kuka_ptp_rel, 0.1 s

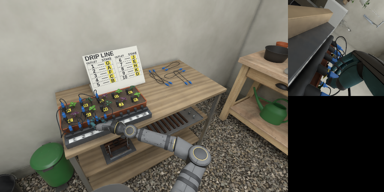R joints 69 88 91 115 -29 0 -138, 589 111 932, 98 18 -12, -16 97 17, 18, tips 13 24 105, 18 55 105, 3 55 106. Torso joints 419. Base. Camera -22 106 1544, 71 -32 -63, -40 -91 0

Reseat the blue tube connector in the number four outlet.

PTP_REL {A1 0.18, A2 -1.38, A3 -0.12, A4 0.14, A5 0.07, A6 -0.52, A7 0.09}
